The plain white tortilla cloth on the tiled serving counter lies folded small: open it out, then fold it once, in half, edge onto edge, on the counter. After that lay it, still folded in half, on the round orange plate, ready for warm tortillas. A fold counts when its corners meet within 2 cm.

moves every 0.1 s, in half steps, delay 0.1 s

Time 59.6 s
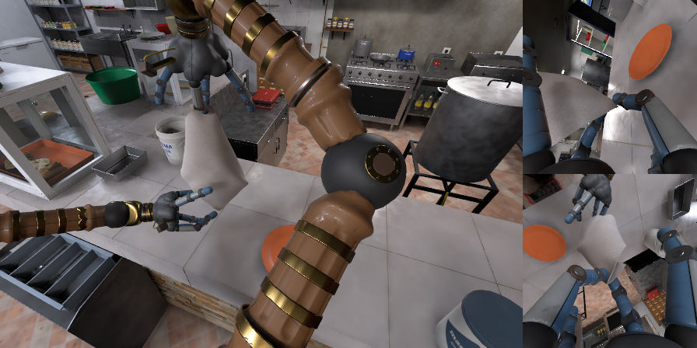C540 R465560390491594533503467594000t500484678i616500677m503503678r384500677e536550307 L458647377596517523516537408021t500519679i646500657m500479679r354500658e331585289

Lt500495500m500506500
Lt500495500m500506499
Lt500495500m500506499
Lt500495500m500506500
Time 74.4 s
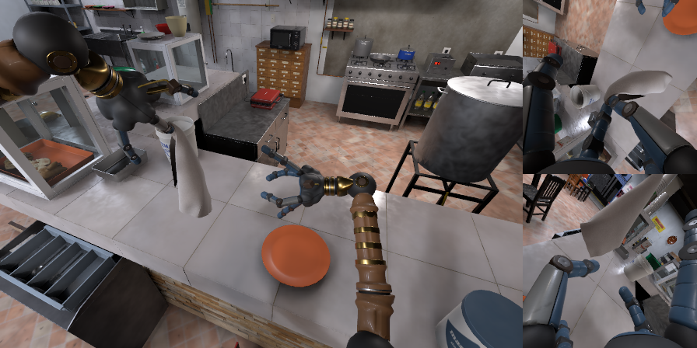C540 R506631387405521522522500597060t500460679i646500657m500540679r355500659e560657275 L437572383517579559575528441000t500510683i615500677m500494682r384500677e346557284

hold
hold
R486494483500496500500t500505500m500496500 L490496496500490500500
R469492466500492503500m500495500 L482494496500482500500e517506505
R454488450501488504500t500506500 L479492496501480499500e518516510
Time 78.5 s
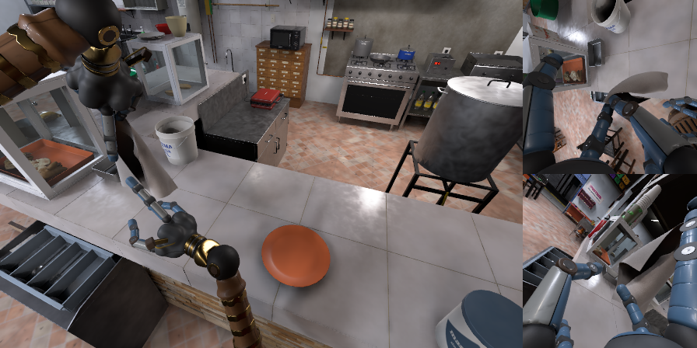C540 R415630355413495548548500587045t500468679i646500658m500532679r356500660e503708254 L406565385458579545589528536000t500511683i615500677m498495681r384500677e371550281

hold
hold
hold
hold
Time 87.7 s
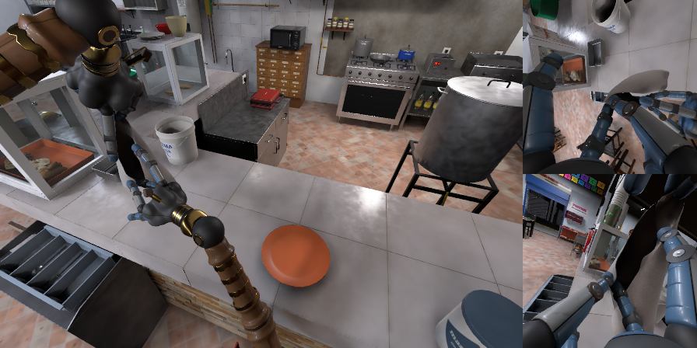C540 R406615372415488551544537582000t500496681i616500677m499511681r377500675e510697278 L406565385458579545589528536000t500511683i615500677m498495681r384500677e371550281

hold
hold
hold
R513492493503498491500 L490502496504498493500
R527486487508494483500 L482508499506496486500
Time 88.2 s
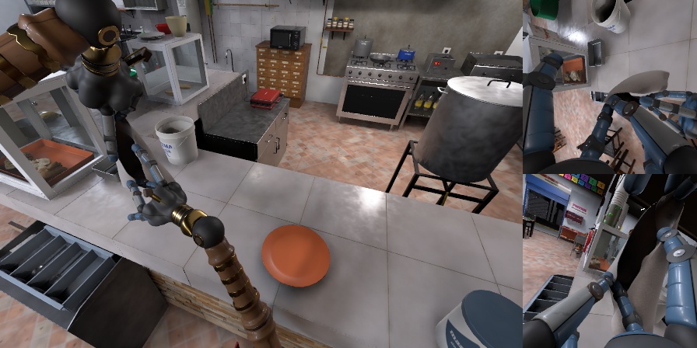C540 R406615372415488551544536582000t500496681i616500677m499511681r377500675e512696279 L406565385458579545589527536000t500511683i615500677m498495681r384500677e369550282

R538482484511490474500 L472512500507496479500
R545478483512488470500e587430535 L469516503510496473500
R546476481514486469500e588422533 L466516503508494472500
R546476481514486469500 L466516503508496472500
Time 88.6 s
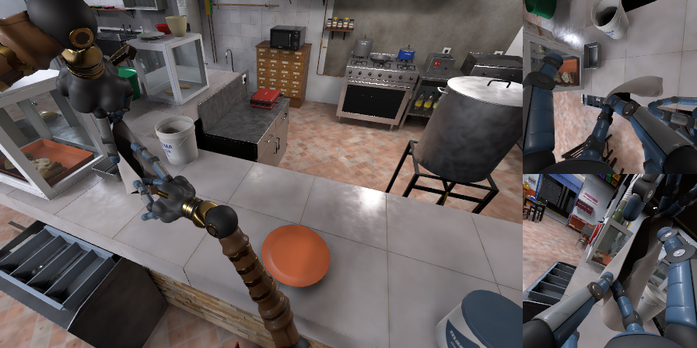C540 R416611369410501544543520588000t500496681i616500677m499511681r377500675e529683285 L401568386470582549591509540000t500510683i615500677m497495681r384500677e352552283

R548476485512486467500 L467516502510496473500
R544476490512486467500 L469516500508496472500
R540476500511484469500 L472516500505496472500
R535474512508484469500 L473518499501496473500
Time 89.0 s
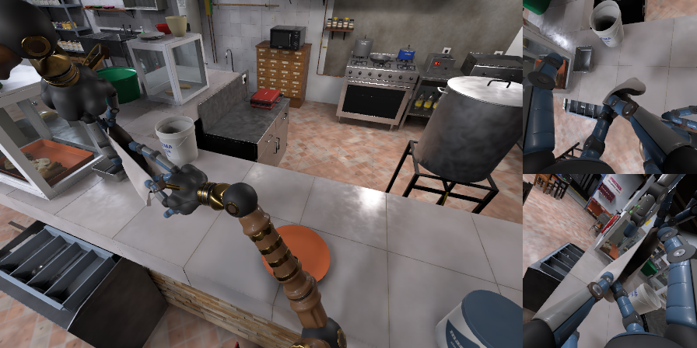C540 R426607367409519536536501593000t500496681i616500677m499511681r377500675e543665291 L395572387485583554589488544000t500510683i615500677m497495682r384500677e335558282

R531474525507482467500 L476518499498498473500
R530474529507482467500e525396552 L477520497497500475500
R527472532507482470500e516398549 L477520497497500475500
R529472531505484469500 L477518497497498475500
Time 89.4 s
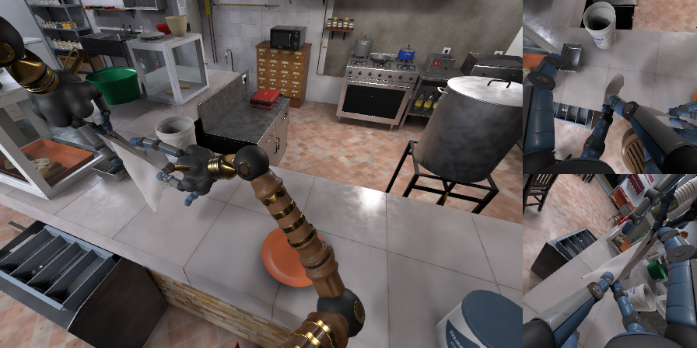C540 R432603372411537526524490597000t500496681i616500677m499511681r377500675e548649300 L391576388499585553585473545000t500510683i615500677m497495682r384500677e327563282

R527474529505484469500 L477520497497498475500
R526474531508482469500 L479520496498500476500
R520478537510482470500m500476485 L480518497497500480500
R513486541512484470500 L484518499497500486500
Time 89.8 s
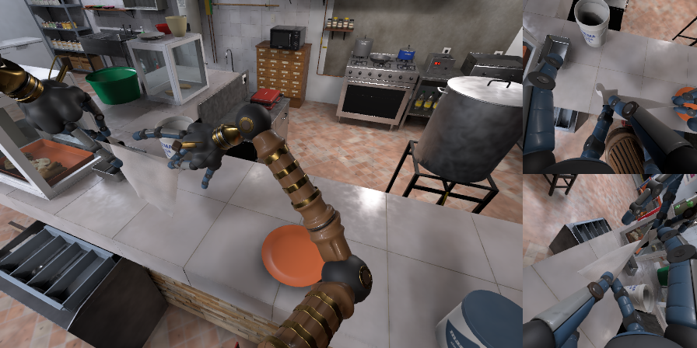C540 R439598380420558515504480598000t500495681i616500677m501511681r377500675e547623312 L388582388517584551577456547000t500509683i615500677m495495682r384500677e316573281

R506492542515484473500 L491518497497500489500e493534507
R502496544517482474500 L497514494497500492500
R499498547518482473500 L497514494497502494500
R495498545518482473500e461438534 L497514494499502493500e503510506
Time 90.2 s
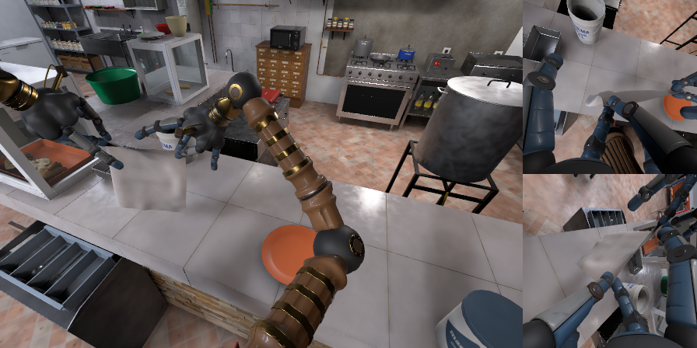C540 R440597389430570512487471595000t500496681i616500677m502511681r378500675e542612318 L387585388524584549573451548000t500509683i615500677m494495681r384500677e314578282

R493496544518482473500 L497516494497502492500e499520504
R493496544518482473500 L499516493497502492500e501524507
R493496544517484474500 L501514496499500493500e503522506
R495498545517484474500 L501516496497500494500
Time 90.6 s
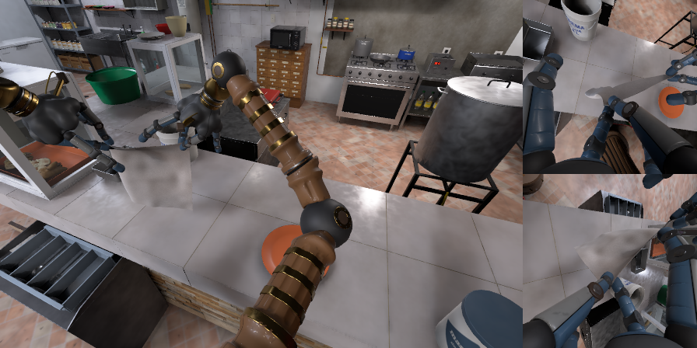C540 R440597400443581512466464587000t500496681i616500677m503511681r378500675e534599325 L388589387530583547570447548000t500509683i615500677m494495681r384500677e312582282

R495496542520482474500 L503514494496502493500
R492498543520480474500 L501516493499502493500
R486500543517480474500 L503514494499502493500
R481500543515478476500 L501514496499502493500
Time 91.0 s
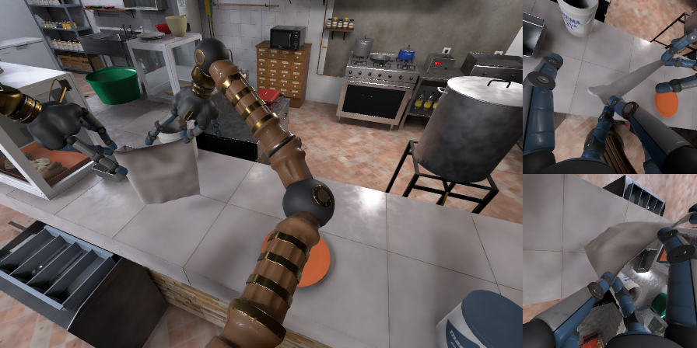C540 R439598413459590516444461573000t500496681i616500677m503511681r377500675e521587331 L389593387535582545567444549000t500509683i615500677m494495681r384500677e310588282

R476504541515476479500e438466523 L503514497
R472506540515476479500e438470520 L503512497500502497500
R472504537515474479500e435474520 L506512497500504497500
R469504537514474480500e429476520 L504512499501504496500
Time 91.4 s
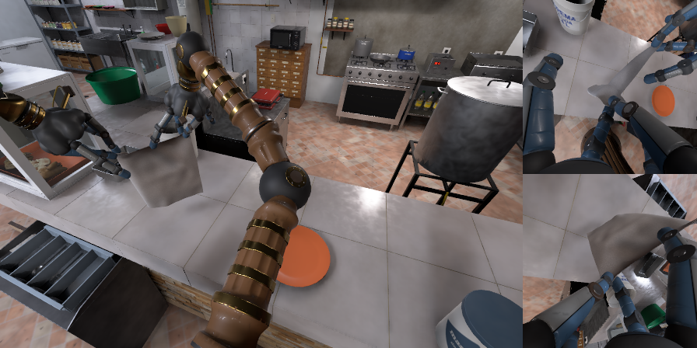C540 R435599422469594518427465559000t500496681i616500677m504511681r378500675e512582334 L390596388538581544566443548000t500509683i615500677m494495681r384500677e310590282

R468506538514474480500 L503514497
R469506540513474479500 L503514497500502497500
R471506538513474479500 L503512497499504496500
R471506536514476480500 L503512497500504494500
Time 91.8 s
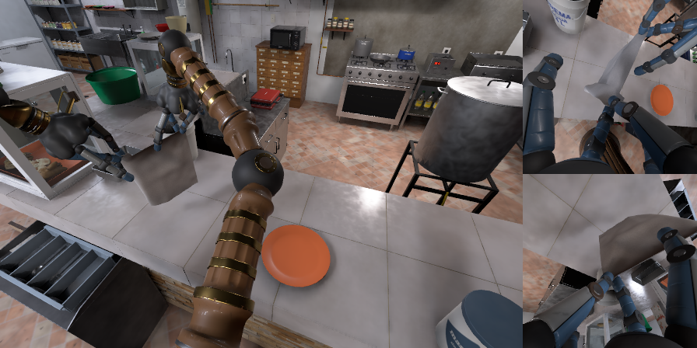C540 R428601431480596520412473538000t500496681i616500677m505511681r377500675e497577338 L391600388541580544566441547000t500509683i615500677m494495682r384500677e310594282

R478504528514480483500 L503510494
R486500520510486487500 L501506493
R496500510507494493500
L499498493
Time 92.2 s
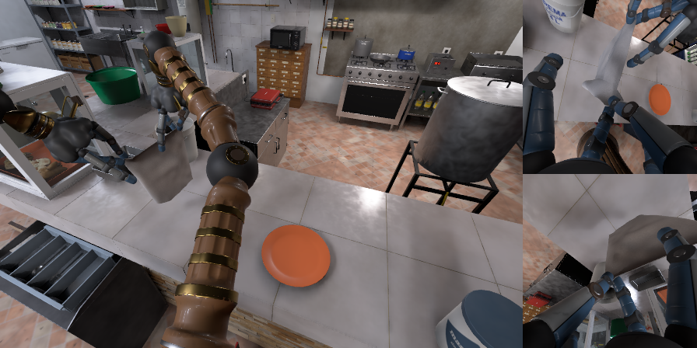C540 R423602439488596525404483520000t500496681i616500677m506511681r378500675e485574339 L392602389544579543565439546000t500509683i615500677m493494682r384500677e309597282

R503498497
hold
hold
hold
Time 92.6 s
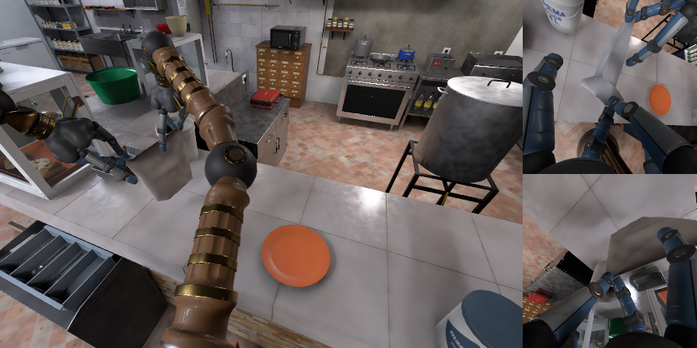C540 R423602439489596526403483520000t500496681i616500677m506511681r378500675e485574339 L393602389544579543565439545000t500509683i615500677m493494682r384500677e309597282

hold
hold
hold
hold
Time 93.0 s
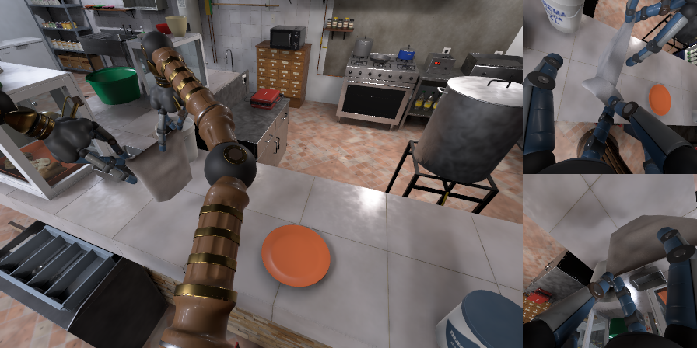C540 R423602439489596526403483520000t500496681i616500677m506511681r378500675e485574339 L392602389544579543565439545000t500509683i615500677m493494682r384500677e309597282

hold
hold
hold
hold
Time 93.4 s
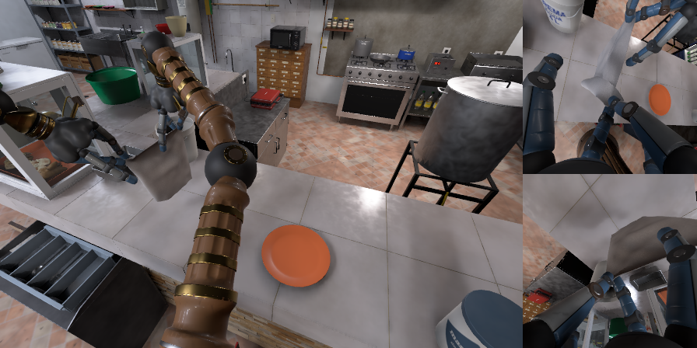C540 R423602439489596526403483520000t500496681i616500677m506511681r378500675e485574339 L393602389544579543565439545000t500509683i615500677m493494682r384500677e309597282

hold
hold
hold
hold
hold
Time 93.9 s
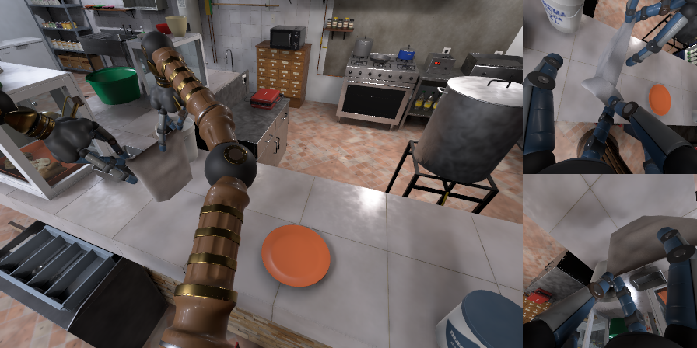C540 R423602439489596526403483520000t500496681i616500677m507511681r378500675e485574339 L393602389544579543565439545000t500509683i615500677m493494682r384500677e309597282

hold
hold
hold
hold
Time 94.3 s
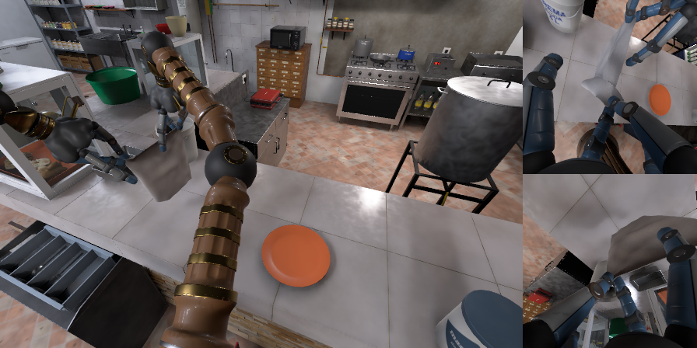C540 R423602439489596526403483520000t500496681i616500677m507511681r378500675e485574339 L393602389544579543565439545000t500509683i615500677m493494682r384500677e309597282

hold
hold
hold
hold
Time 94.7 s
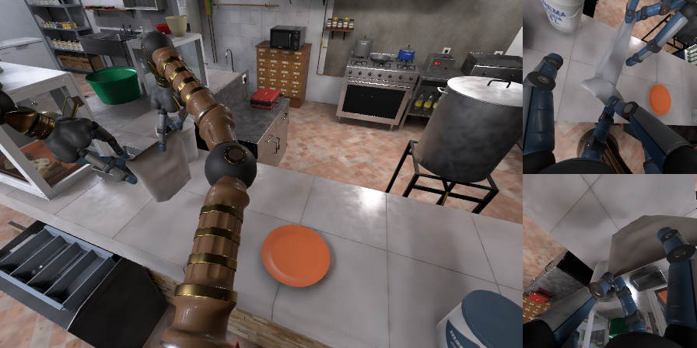C540 R423602439489596526403483520000t500496681i616500677m508511681r378500675e485574339 L393602389544579543565439545000t500509683i615500677m493494682r384500677e309597282

hold
hold
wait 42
L493498487499500499500
L488498480
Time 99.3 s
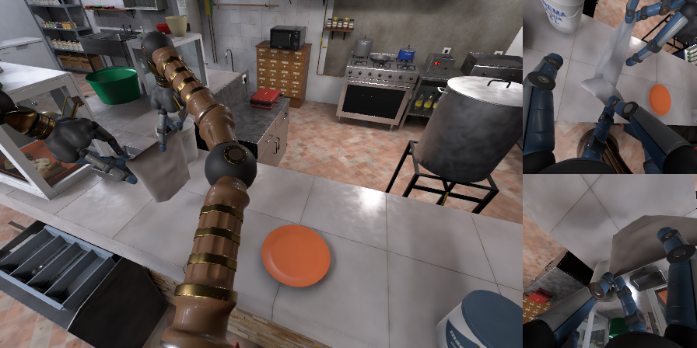C540 R423602439489596526404483520000t500497681i616500677m509511681r378500675e485574339 L393602389544579543565439545000t500509683i615500677m493494682r384500677e309597282

L486498478497498500500
L487496476497498500500
L487496476497498500500
L487498479497498500500
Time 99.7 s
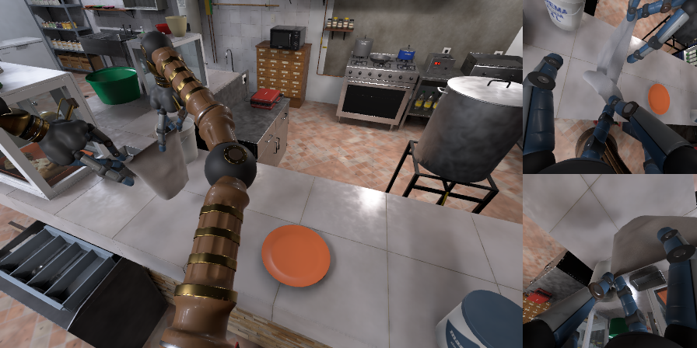C540 R423602439489596526404483520000t500497681i616500677m509511681r378500675e485574339 L391602385544578543563438547000t500510683i615500677m494494682r384500677e306598280

L490498485
hold
hold
hold
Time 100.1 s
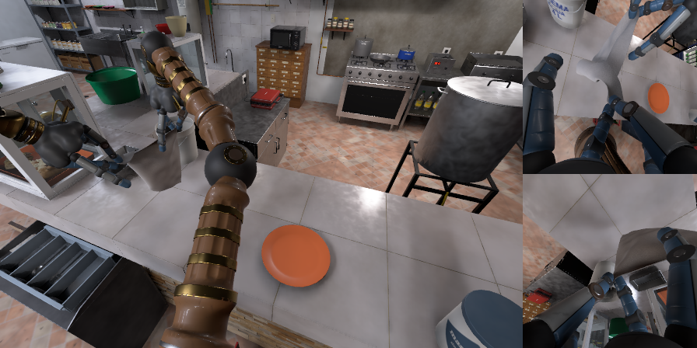C540 R423602439489596526403483520000t500497681i616500677m510511681r378500675e485574339 L390602384544578543563438548000t500511683i615500677m494494682r384500677e305598280

L496496490
hold
hold
hold
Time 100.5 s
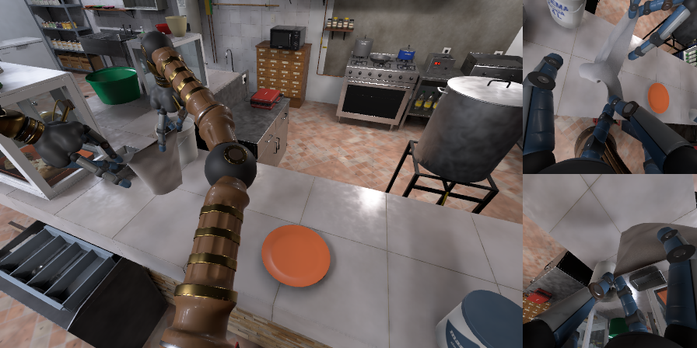C540 R423602439489596526403483520000t500497681i616500677m510511681r378500675e485574339 L390602384544579543563438548000t500511683i615500677m494494682r384500677e305598280

hold
hold
hold
hold
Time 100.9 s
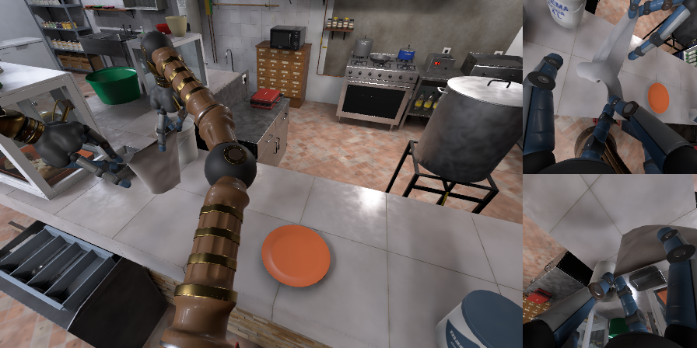C540 R423602439489596526403483520000t500497681i616500677m510511681r378500675e485574339 L390602384544579543563438548000t500511683i615500677m494494682r384500677e305598280

hold
hold
hold
hold
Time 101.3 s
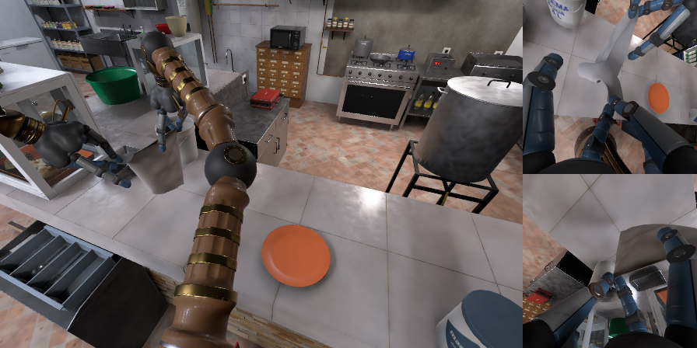C540 R423602439489596526403483520000t500497681i616500677m510511681r378500675e485574339 L390602384544579543563438548000t500511683i615500677m494494682r384500677e305598280

hold
hold
hold
hold
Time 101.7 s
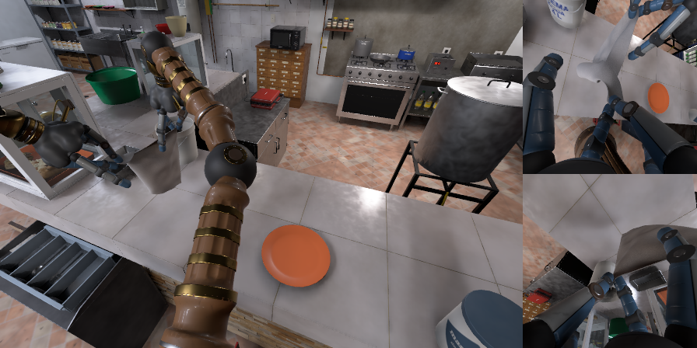C540 R423602439489596526403483520000t500497681i616500677m510511681r378500675e485574339 L390602384544579543563438548000t500511683i615500677m494494682r384500677e305598280

hold
hold
hold
hold
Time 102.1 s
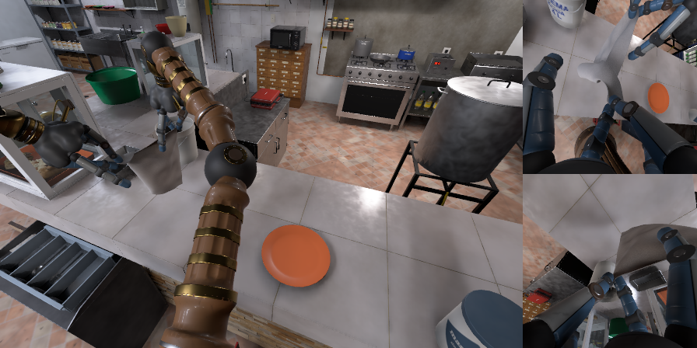C540 R423602439489596526403483520000t500497681i616500677m510511681r378500675e485574339 L390602384544579543563438548000t500511683i615500677m494494682r384500677e305598280

hold
hold
hold
hold
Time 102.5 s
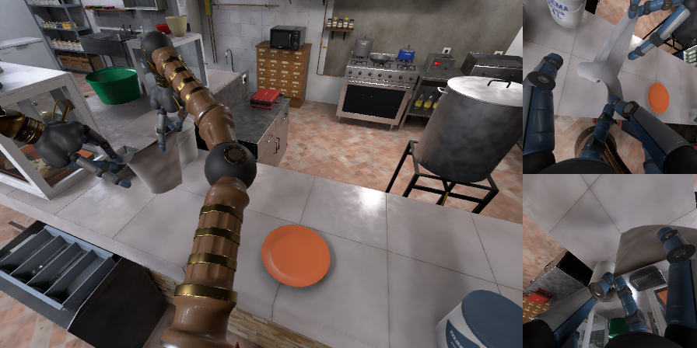C540 R423602439489596526403483520000t500497681i616500677m510511681r378500675e485574339 L390602384544579543563438548000t500511683i615500677m494494682r384500677e305598280

L499498499
L503498506
L506496508
L507496510
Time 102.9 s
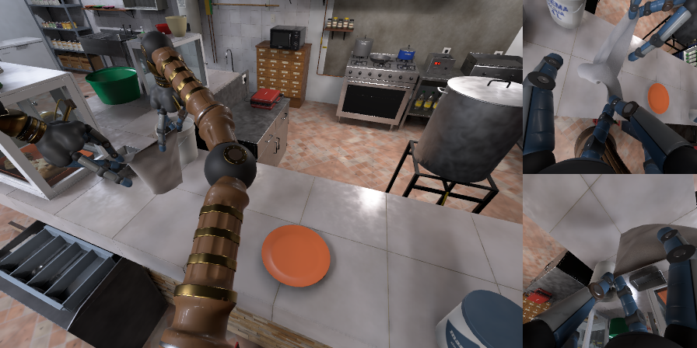C540 R423602439489596526404483520000t500497681i616500677m510511681r378500675e485574339 L390603385544579543563439548000t500510683i615500677m494494682r384500677e306598280

L507498510
L507498510
hold
L500496497
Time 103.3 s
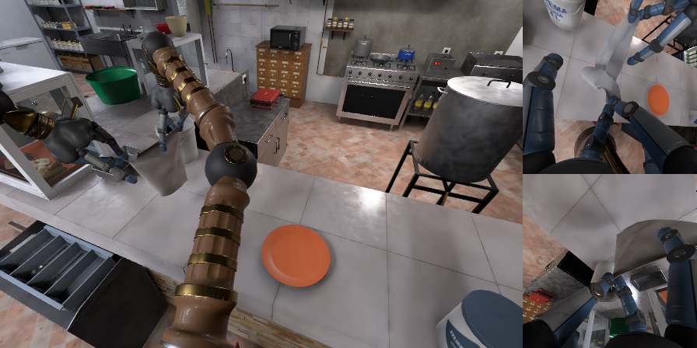C540 R424602440489596527404483520000t500497680i616500677m510511681r378500675e485574339 L392603389544579542563439548000t500510683i615500677m495495682r384500677e310596282

hold
hold
L499498496
hold
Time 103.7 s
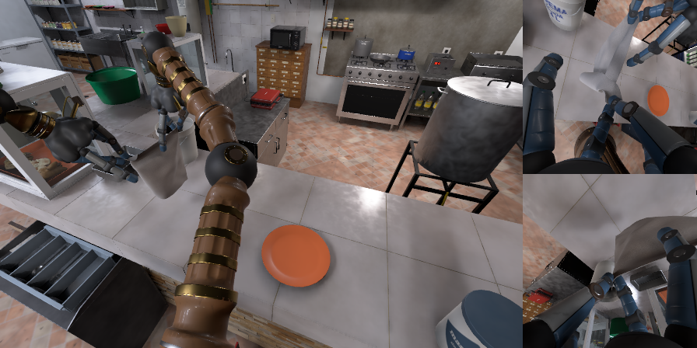C540 R423602439489596527404483521000t500497680i616500677m510511681r378500675e485574339 L393602389544579543563439548000t500510683i615500677m495495681r384500677e310596282

hold
hold
hold
hold
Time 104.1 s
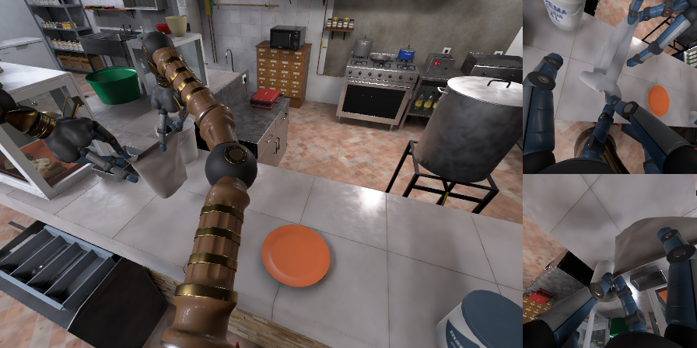C540 R423602439489596526404483521000t500497680i616500677m510511681r378500675e485574339 L393602389544579543563439548000t500510683i615500677m495495681r384500677e310596282

hold
hold
R499498496500490497500 L499496499494488497500
R499498496501482493500 L500494500490474493500
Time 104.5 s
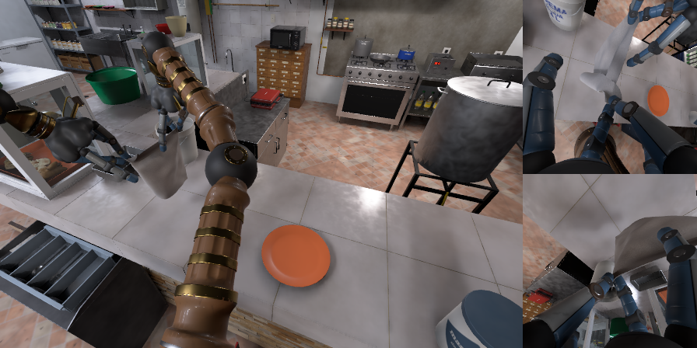C540 R423602439489596526404483521000t500497680i616500677m510511681r378500675e485574339 L393602389544579543563439548000t500510683i615500677m495495681r384500677e310596282

R499496496501478493500 L501492501487470493500
R499496496501476493500 L501492501486468494500e524488510
R500498494503476491500 L503492500486468494500e524488510
R500498494503478491500 L501494501487468493500e524490510
